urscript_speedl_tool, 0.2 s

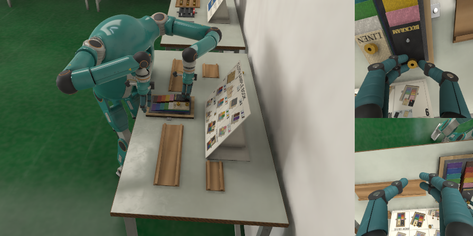R -135 815 1059, 1 100 0, 11 0 99, 23, tips 0 -21 145, 12 19 146, -12 20 147. L 66 905 1279, 0 100 0, 31 0 95, 19, tips 0 18 144, 12 -20 145, -12 -16 145. Base. Camera 1813, 1 64 77, 100 -1 0

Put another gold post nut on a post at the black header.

speedl(in_tool([0.000, 0.000, 0.000, 0.00, 0.00, 0.00]), a=5) # right
rq_move(207) # right
set_thumb([0.000, 0.000, 0.000]) # right
set_index([0.000, 0.000, 0.000]) # right
set_middle([0.000, 0.000, 0.000]) # right
speedl(in_tool([-0.001, -0.005, -0.010, 0.00, 0.00, -0.04]), a=5) # left
rq_move(218) # left
set_thumb([0.000, 0.000, 0.000]) # left
set_index([0.000, 0.000, 0.000]) # left
set_middle([0.000, 0.000, 0.000]) # left
set_base([0.000, 0.000, 0.00])
